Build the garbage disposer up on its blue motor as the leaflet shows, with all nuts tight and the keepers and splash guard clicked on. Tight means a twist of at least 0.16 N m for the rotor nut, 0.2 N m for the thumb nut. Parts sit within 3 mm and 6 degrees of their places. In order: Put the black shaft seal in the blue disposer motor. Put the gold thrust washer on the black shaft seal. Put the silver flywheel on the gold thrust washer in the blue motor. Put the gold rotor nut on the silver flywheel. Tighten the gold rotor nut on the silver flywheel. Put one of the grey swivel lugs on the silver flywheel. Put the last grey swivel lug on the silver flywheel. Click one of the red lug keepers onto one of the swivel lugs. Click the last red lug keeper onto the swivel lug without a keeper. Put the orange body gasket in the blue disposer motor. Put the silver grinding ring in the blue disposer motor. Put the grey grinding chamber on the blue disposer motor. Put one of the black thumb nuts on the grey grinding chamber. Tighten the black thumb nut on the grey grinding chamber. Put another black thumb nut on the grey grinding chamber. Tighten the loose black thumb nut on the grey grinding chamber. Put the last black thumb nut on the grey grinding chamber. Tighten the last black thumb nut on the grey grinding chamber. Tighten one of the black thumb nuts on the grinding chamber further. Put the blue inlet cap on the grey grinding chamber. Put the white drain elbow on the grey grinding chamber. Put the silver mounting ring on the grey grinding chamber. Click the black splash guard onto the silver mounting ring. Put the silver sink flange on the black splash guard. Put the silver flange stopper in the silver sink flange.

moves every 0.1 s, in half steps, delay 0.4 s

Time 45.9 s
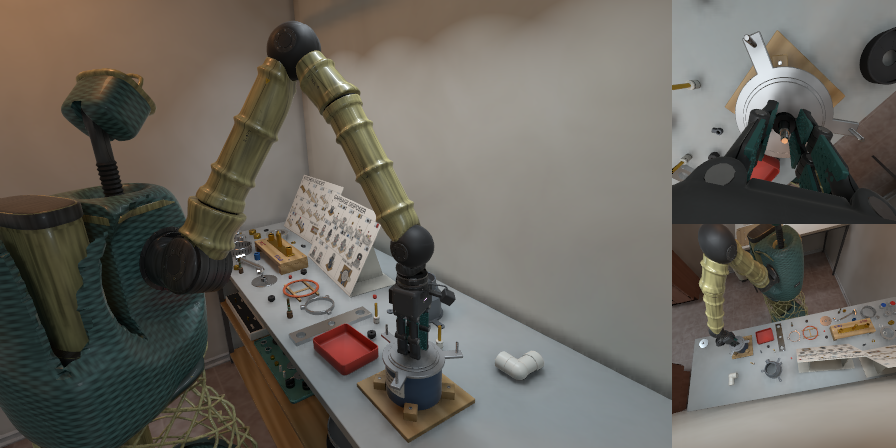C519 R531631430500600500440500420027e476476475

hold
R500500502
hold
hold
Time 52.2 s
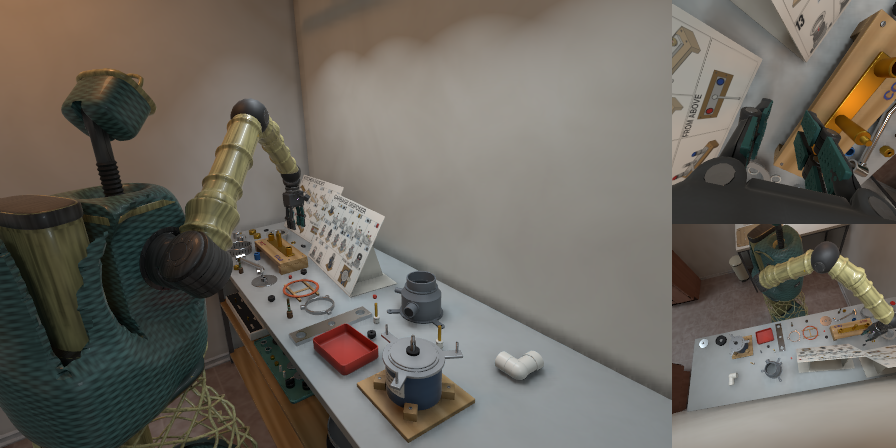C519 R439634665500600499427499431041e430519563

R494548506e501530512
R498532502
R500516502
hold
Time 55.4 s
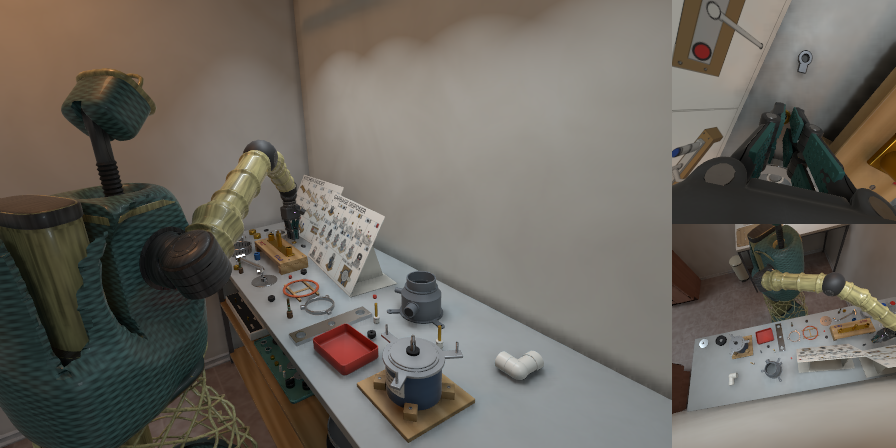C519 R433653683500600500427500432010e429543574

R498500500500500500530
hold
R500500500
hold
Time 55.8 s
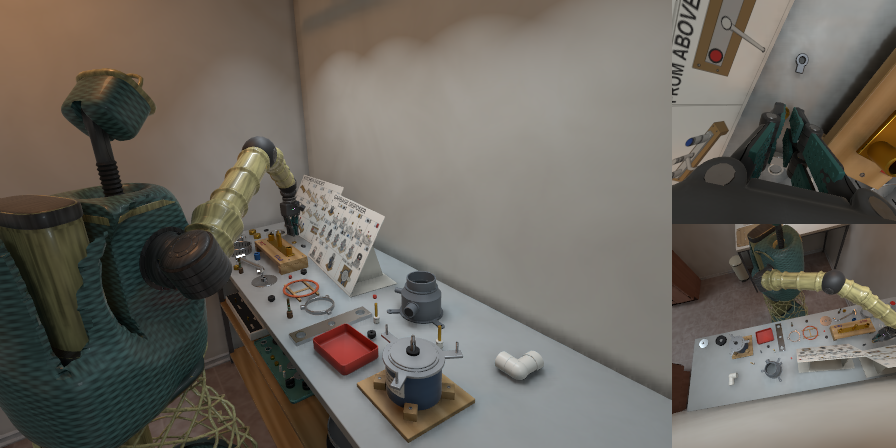C519 R433651683500600500427500432010e429542574

hold
hold
R500520502
R500542502e506526506
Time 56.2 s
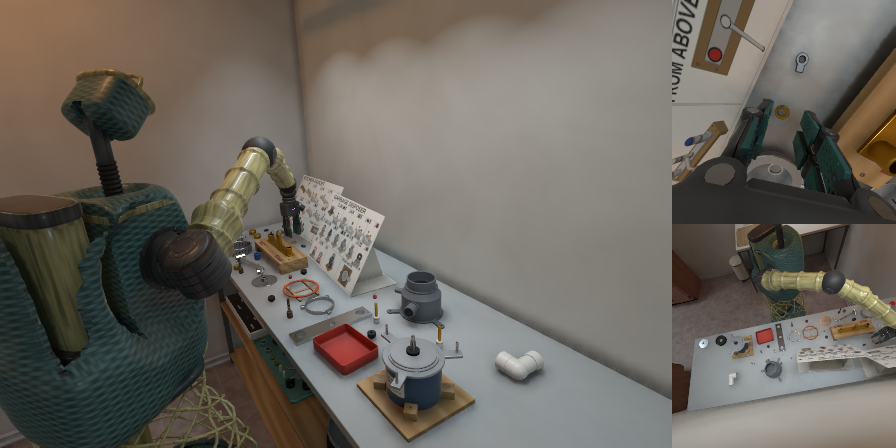C519 R433651683500600500427500432040e429542574

R500546502e506528508
R502532502e502520506
R500520500e500514504
R500514500e500508502
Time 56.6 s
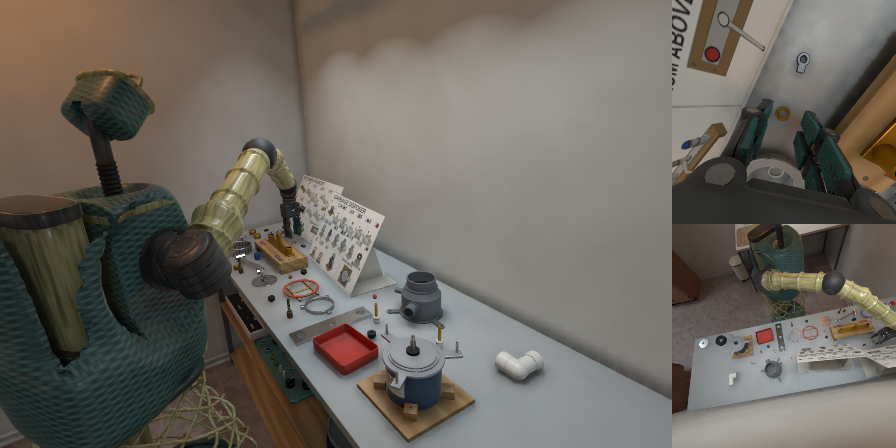C519 R433654683500600500427500432040e429543575

R500508500e500504502
hold
hold
R500500500500500500470
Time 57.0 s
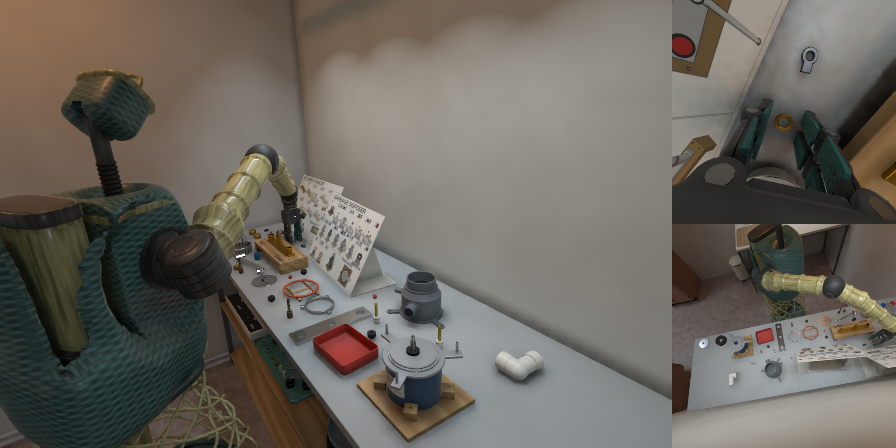C519 R433661684500600500427500432040e430549576

hold
hold
hold
R500498500
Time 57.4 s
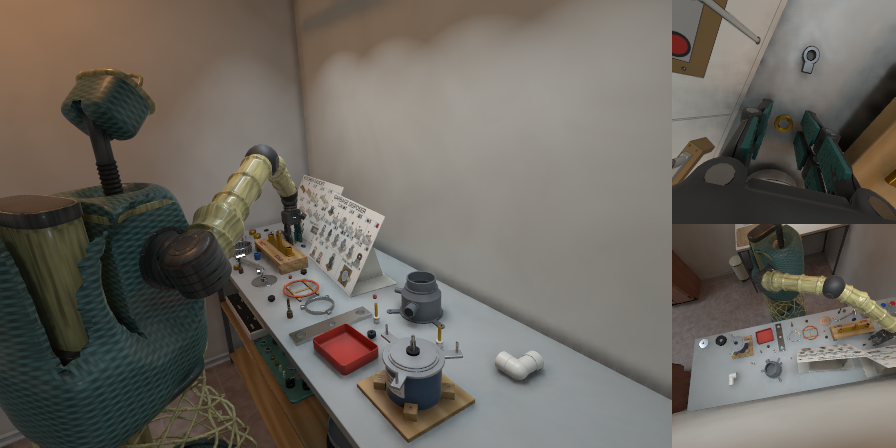C519 R433661684500600500427500432035e430549576

R500482500
R500462500
R500452498
R498454500
R498472500
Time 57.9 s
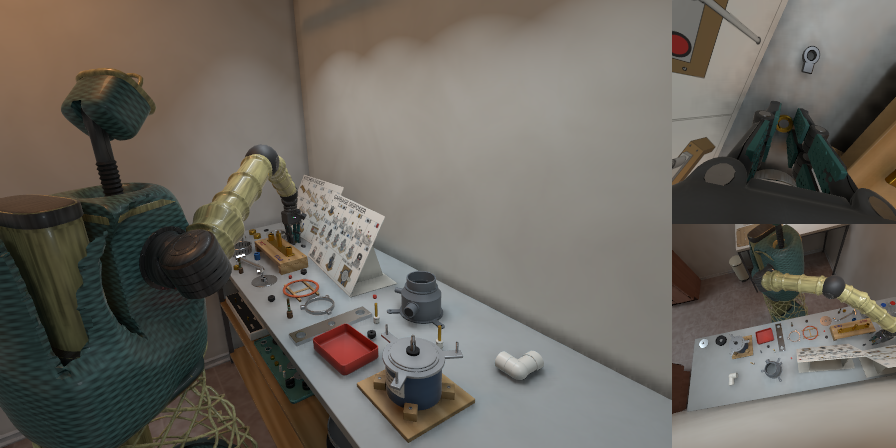C519 R433661684500600500427499432020e430548576

hold
hold
hold
R500480500
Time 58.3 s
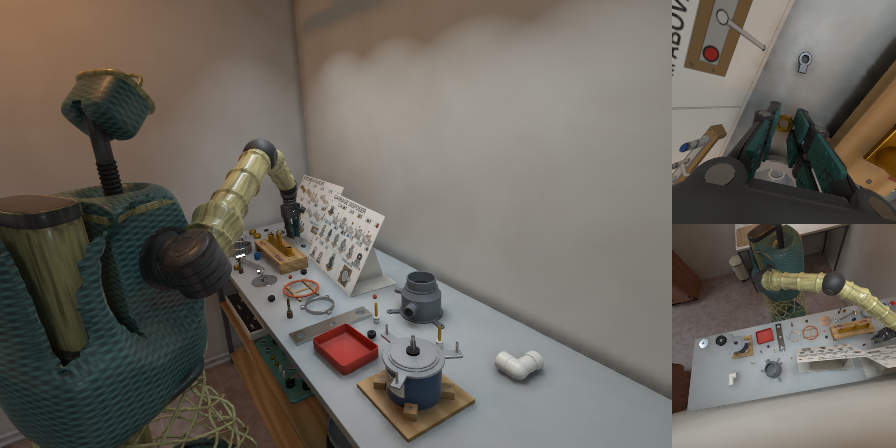C519 R433651684500600500427500432020e429543575

R502460498
R505438484500502500500e505450478
R510430463500504500500e510426465
R523440435500508500500e516406451
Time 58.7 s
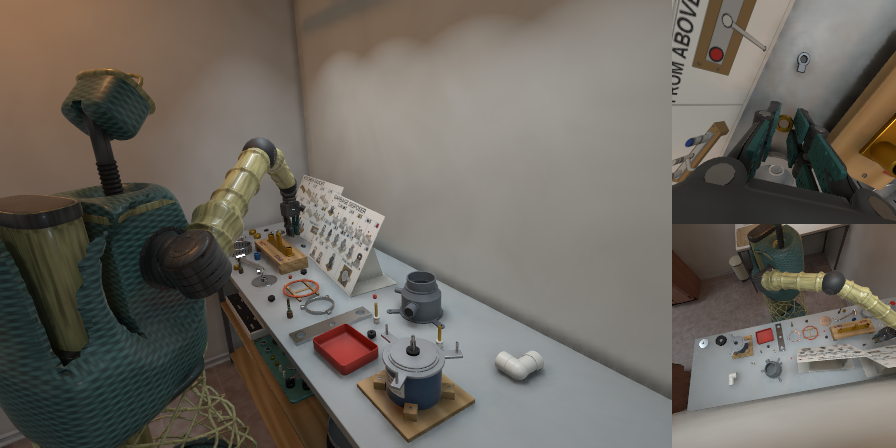C519 R433651683500600500427499432020e429543575

R534462410500510500500e521404445
R539482400498512500500e523412443
R539490400498512500500e521424445
R539494402498512500500e520432447
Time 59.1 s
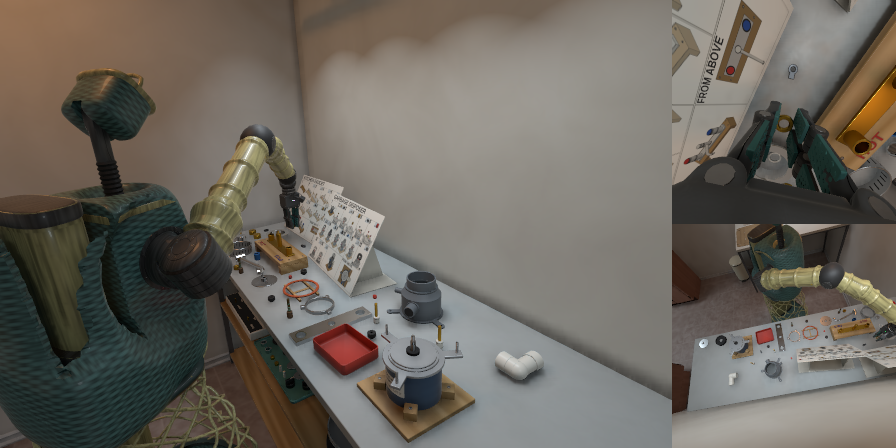C519 R436637676500600501425501434020e431527567

R539492400498512500500e520436447
R539490400498512500500e519440445
R539492398498512500500
R537492398498510500500
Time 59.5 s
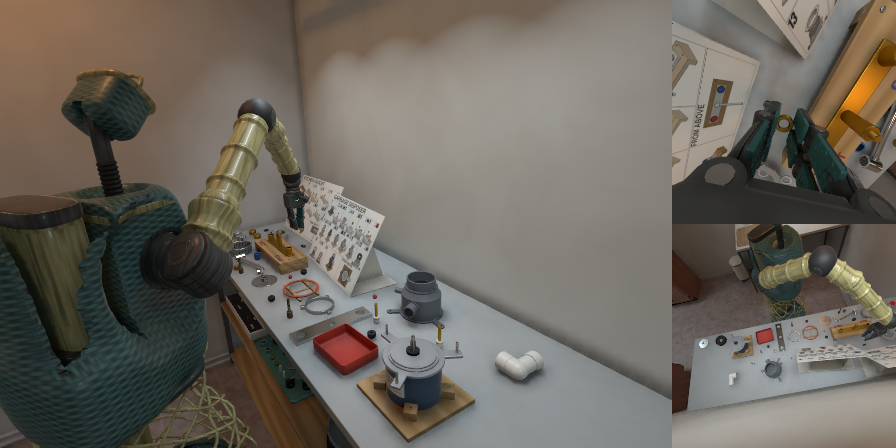C519 R443634657500600501420501440020e435512557

R539490398498510500500
R539490398498512500500e519454441
R539490398498512500500e521456441
R541492400498512500500e519460443
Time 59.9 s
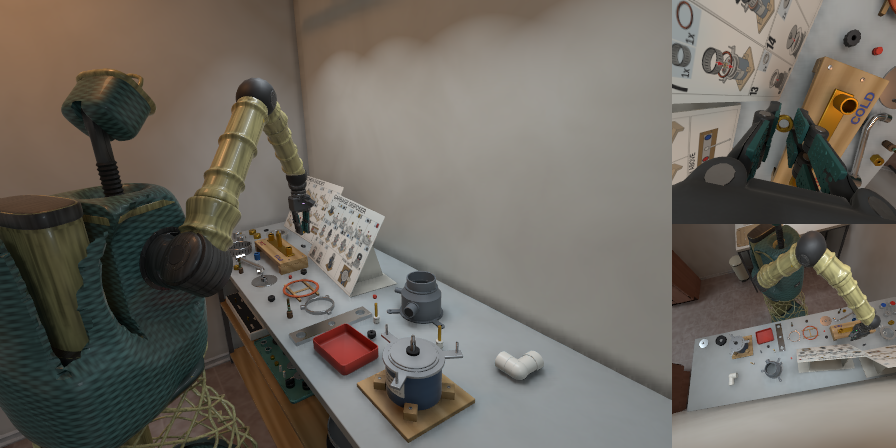C519 R453632632500600501414501448020e439495542

R541494400498512500500e517464443
R543496400498512500500e517468443
R543496400498510500500e517470443
R548494406498510500500e519472443
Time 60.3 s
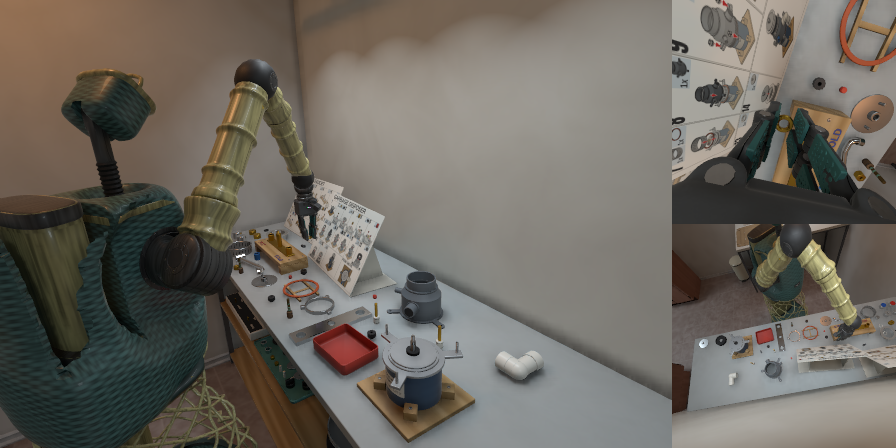C519 R461630610500600501410500456020e444485528

R550492408498512500500e521474445
R552494407498512498500e521476445
R556494405498512498500
R560494409498512500500
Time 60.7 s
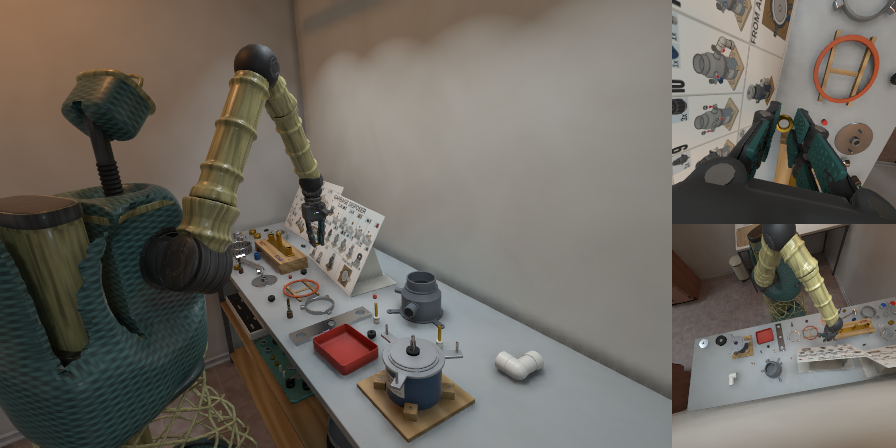C519 R470629590500600501407500463020e447480518

R564494413498510500500
R568494417498510498500e527490443
R570492419500512498500e529492443
R572490420500512500500e527492445
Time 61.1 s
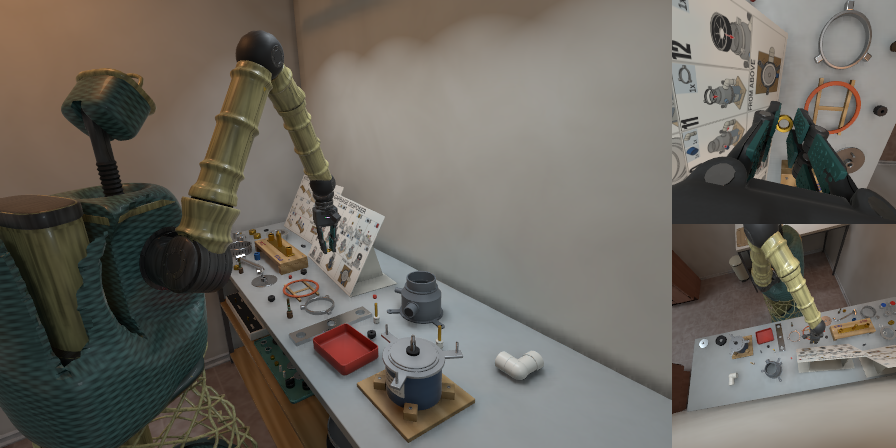C519 R483628568500600500404500473020e454474502

R576490422498512500500e528494449
R576490422498512498500e526498449
R574492418498512498500e524498447
R570490417498512498500e520498447
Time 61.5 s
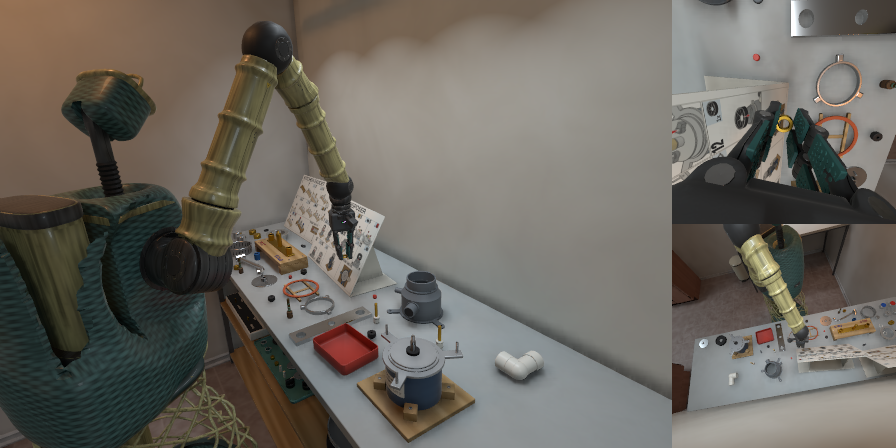C519 R498626549499600501402500481020e461472488

R568490417498512498500e518498447
R562488415498510498500
R556486411498510498500
R552486405498512498500e503496442
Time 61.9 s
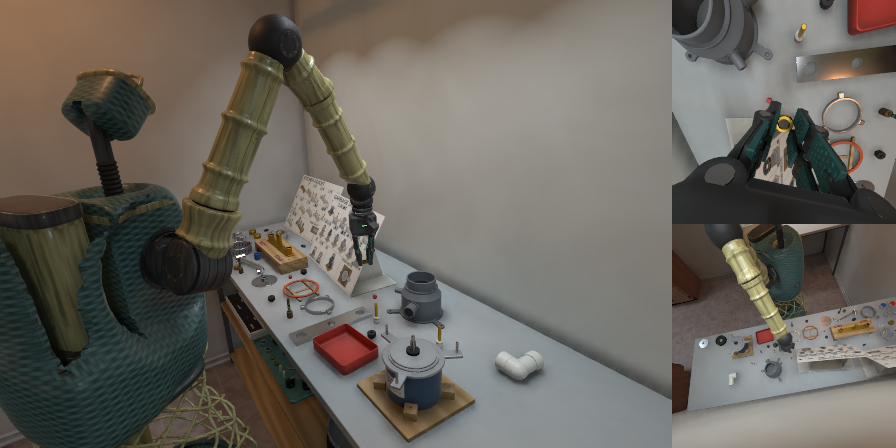C519 R514625531499600501401499490020e468471475

R547486404498512498500e501496442
R543488400498512498500e487490471
R537488398498512500500e472486503
R531482398498512498500e465484516
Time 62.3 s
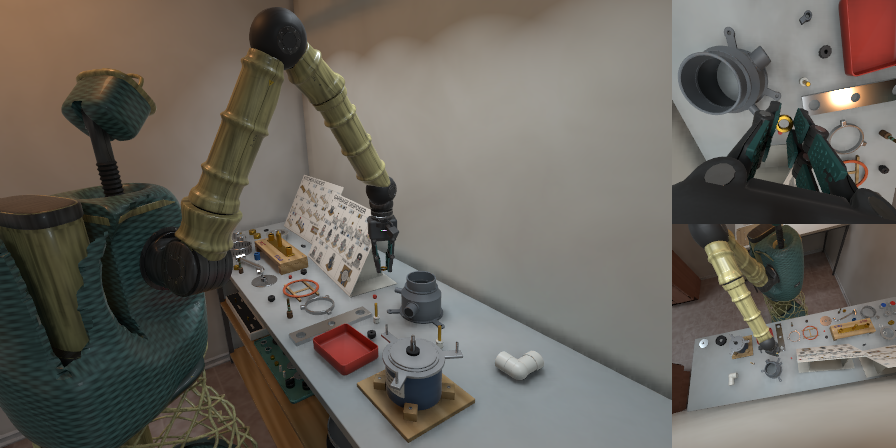C519 R527622512500600500400500498020e470471461

R525478397498510498500e463484520
R517478393498510498500e465486524
R509480393498512500500e467488530
R499480394498512500500e470490533
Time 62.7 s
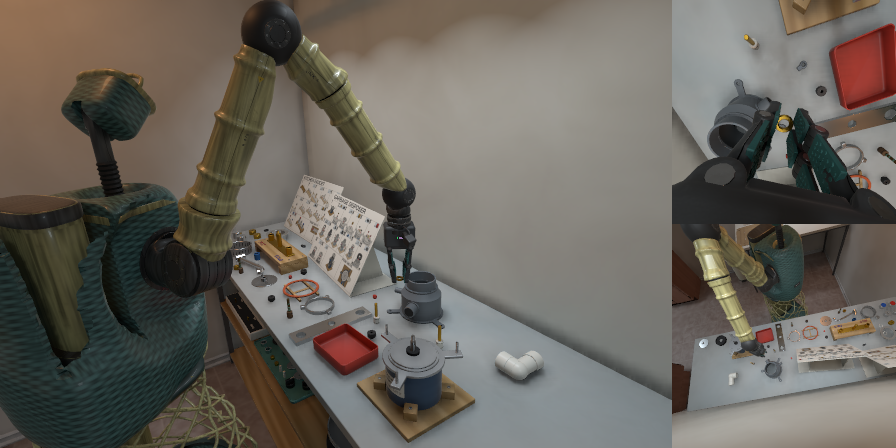C519 R535620490500600501400499507020e466469457

R493480394498512500500e474490535
R485478393498512498500e476492537
R481480393498510498500e482496539
R479482395498510500500e490502543
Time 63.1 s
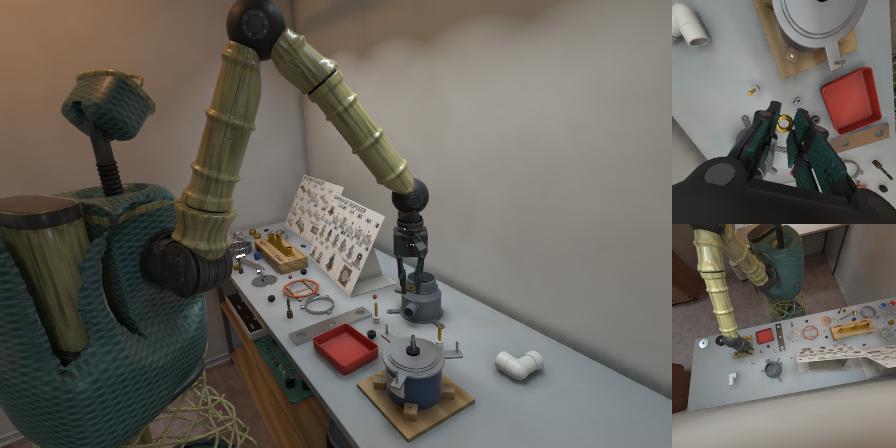C519 R536616466499600501401499516020e459466460

R479486401496512500500e504508544
R484502419496510500500e522514545
R491518444498506500500e538520542
R499526472498504500500e538522532
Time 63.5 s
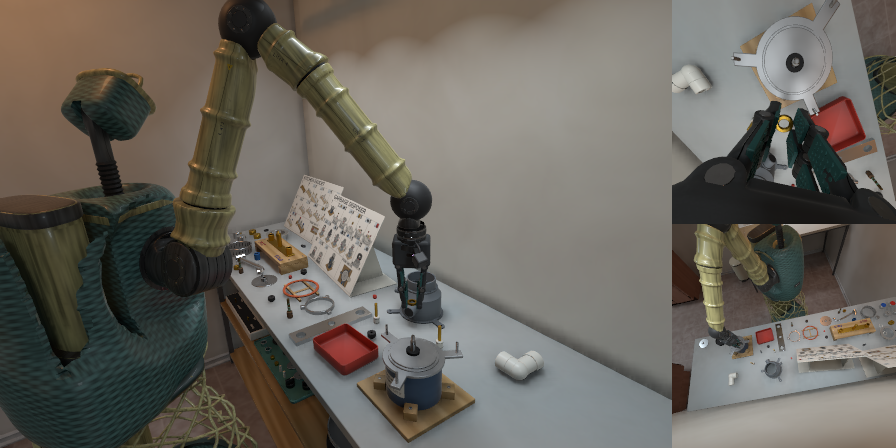C519 R533612446500600501403500523020e456465465

R502524490e529516521
R500514498
hold
hold
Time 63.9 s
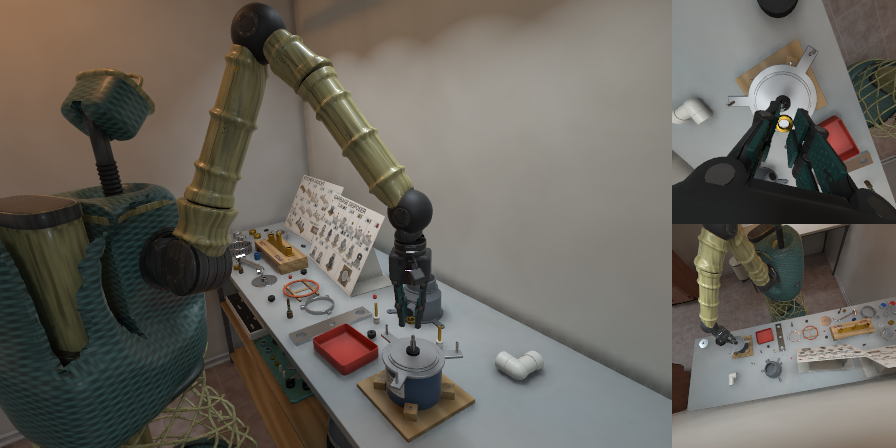C519 R530615430500600501404500529020e462468473

hold
hold
hold
R500510500e512506505
